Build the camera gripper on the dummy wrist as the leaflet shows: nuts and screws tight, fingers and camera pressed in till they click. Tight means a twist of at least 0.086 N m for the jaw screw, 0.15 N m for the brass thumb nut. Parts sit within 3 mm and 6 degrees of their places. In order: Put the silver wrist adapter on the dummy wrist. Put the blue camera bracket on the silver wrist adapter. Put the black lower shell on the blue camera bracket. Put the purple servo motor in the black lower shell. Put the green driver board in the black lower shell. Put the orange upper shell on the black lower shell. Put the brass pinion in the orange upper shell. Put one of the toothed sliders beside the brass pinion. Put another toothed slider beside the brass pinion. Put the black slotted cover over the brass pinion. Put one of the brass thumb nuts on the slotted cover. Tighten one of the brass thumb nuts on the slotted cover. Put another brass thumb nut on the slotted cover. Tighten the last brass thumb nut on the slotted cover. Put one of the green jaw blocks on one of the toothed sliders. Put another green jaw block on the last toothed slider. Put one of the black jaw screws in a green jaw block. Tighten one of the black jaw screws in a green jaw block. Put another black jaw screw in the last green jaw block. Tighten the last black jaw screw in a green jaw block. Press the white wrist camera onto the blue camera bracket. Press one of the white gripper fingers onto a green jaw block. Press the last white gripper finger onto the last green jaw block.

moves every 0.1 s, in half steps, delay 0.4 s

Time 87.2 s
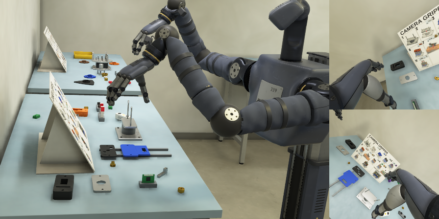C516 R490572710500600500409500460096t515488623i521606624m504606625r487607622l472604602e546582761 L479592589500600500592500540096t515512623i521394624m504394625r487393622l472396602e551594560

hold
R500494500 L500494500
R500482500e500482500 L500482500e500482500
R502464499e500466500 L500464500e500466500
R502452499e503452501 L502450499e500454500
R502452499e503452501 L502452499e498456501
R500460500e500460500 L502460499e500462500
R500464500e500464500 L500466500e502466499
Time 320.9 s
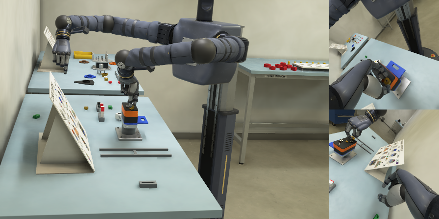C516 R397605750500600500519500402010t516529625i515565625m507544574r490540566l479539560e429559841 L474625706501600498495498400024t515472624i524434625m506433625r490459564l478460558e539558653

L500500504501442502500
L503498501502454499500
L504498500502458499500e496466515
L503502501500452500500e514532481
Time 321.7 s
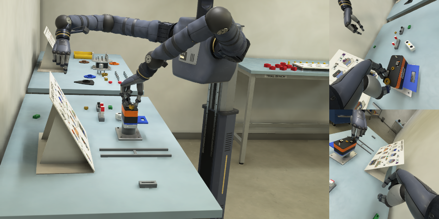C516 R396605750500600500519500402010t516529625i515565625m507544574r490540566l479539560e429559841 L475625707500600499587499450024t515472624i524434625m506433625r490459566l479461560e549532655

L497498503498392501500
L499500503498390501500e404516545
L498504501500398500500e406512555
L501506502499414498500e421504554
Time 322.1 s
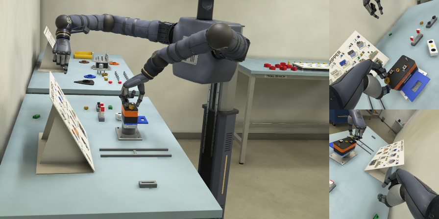C516 R397604750500600500519500402010t516529625i515565625m507544574r490540566l479539560e429559841 L475625706500600500600500499024t515472624i524434625m506433625r490459566l479461560e549546650

L501510502499432498500
L501510502497450499500
L502510499499466498500e472510525
L502508499499482498500
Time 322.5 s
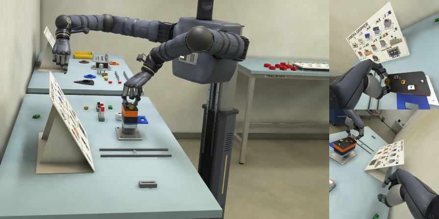C516 R397605750500600500519500402010t516529625i515565625m507544574r490540566l479539560e429559841 L474625707499600500572500569024t515472624i524434625m506433625r490459566l479461560e531550658

hold
hold
L500500500500500500500
hold
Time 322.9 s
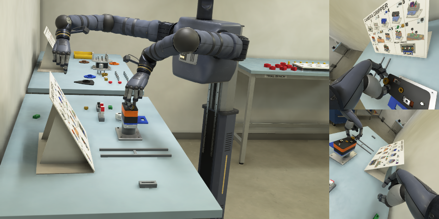C516 R397605750500600500519500402010t516529625i515565625m507544574r490540566l479539560e429559841 L474627707499600500540501592024t515472624i524434625m506433625r490459566l479461560e522552665

Lt500497500i500504500m500504500
hold
Lm500504500
Lt500497500i500504500m500504500
L502498499500512500500t500502500i500504500m500502500
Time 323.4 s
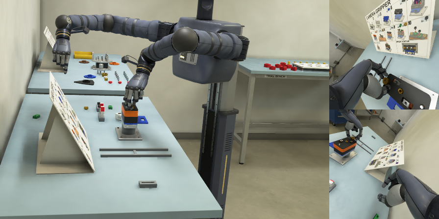C516 R397605750500600500519500402010t516529625i515565625m507544574r490540566l479539560e429559841 L474627707500600499537501593024t515472624i524434625m506433625r490459566l479461560e521552665

L502498499500534500500t500501500i500499500m500501500
L502500499500560500500t500494499i499502499m500503499r500500499l500500499
L503500501500588500500t501488497i499505498m500505497r500500497l500500497e566478452
L502500499500608500500t501485496i499507498m500507497l501500497
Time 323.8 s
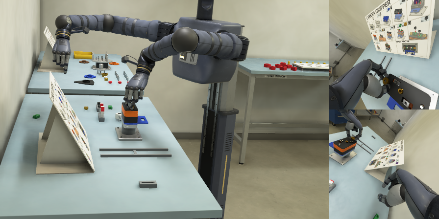C516 R397605750500600500519500402010t516529625i515565625m507544574r490540566l479539560e429559841 L474627707500600499538501593017t515470624i524438625m506437625r490459566l479461560e521552665

L502500499500614500500t501486496i499507498r500500497e595476448
L502500499500612500500r500500497l501499497
L502500499502608499500t500486496i499508498m499508497e567464480
L502500499502596499500r500500497
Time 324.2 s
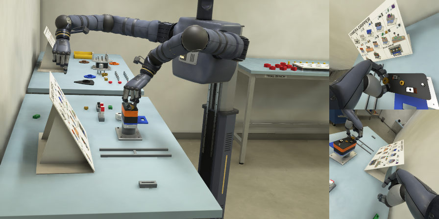C516 R397605750500600500519500402010t516529625i515565625m507544574r490540566l479539560e429559841 L475627707500600499579500562015t516468624i523438625m506438625r490460565l479461558e530549659

L502500499502578499500r500500497l500500498e520462502
L502500499502562499500
L499500498503550501500r500499497l500500498e488462518
L499498498501542502500e498500501
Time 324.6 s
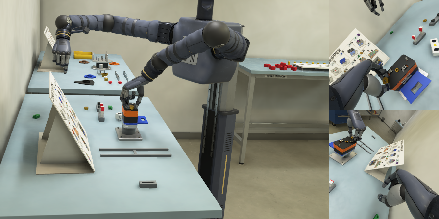C516 R397605750500600500519500402010t516529625i515565625m507544574r490540566l479539560e429559841 L475628707501600499599499486014t516467624i524439625m506438625r490460561l479460555e547543651

L499498498498540501500t500489497i499506498m500507498l500499499e516552476
L499500498500550500500t499490497i499505498m500505498r499499498l500499499e522594465
L498500496500562500500t499491497
L499500498500578500500t499489497r499499499l500499499e489592489
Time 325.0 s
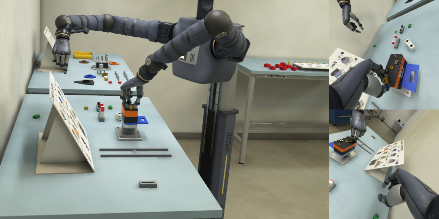C516 R397605750500600500519500402010t516529625i515565625m507544574r490540566l479539560e429559841 L475628707500600500584500445014t516468624i524439625m506439625r491459558l479460553e548534654

L499500498500592500500t499488496i498507497m500507497r500498499
L497500499500604500500t499486495i498508497m500508496
L497500499500612500500m500508497e416530538
L498500501499616498500
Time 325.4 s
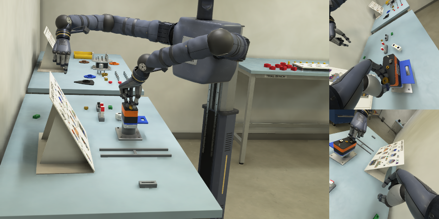C516 R397604750500600500519500402010t516529625i515565625m507544574r490540566l479539560e429559841 L475627707500600499556499417014t516468624i524438625m506438625r490458556l479459551e551550649

L498500501497616499500t499487496
L498500501497610499500e416498558
L499498503497602499500e426478560
L499498503497586499500
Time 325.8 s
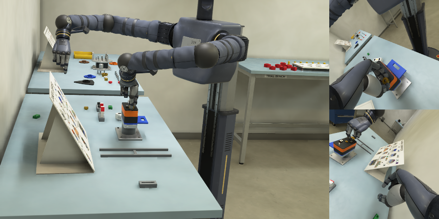C516 R397604750500600500519500402010t516529625i515565625m507544574r490540566l479539560e429559841 L475628706499600500482500402014t516467624i524439625m506438625r490457556l478459551e540562652

L498498501497566499500
L498498501498546501500
L499498503496530502500e482488519
L499498503496518502500
